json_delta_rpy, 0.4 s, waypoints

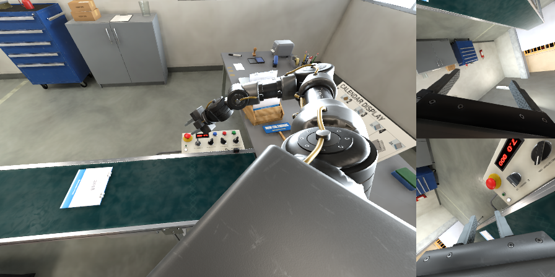R 543 -390 140, 62 28 -73, -75 -5 -66, 40. L 586 222 384, 96 15 -22, -2 85 52, 110. Base. Head -46 49. Camera 105 -56 688, 46 -47 -75, -72 -70 0

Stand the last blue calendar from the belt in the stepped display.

{"right": {"position": {"x": 30.6, "y": 96.3, "z": -16.0}, "rotation": {"roll": 11.3, "pitch": 6.5, "yaw": -4.6}}}
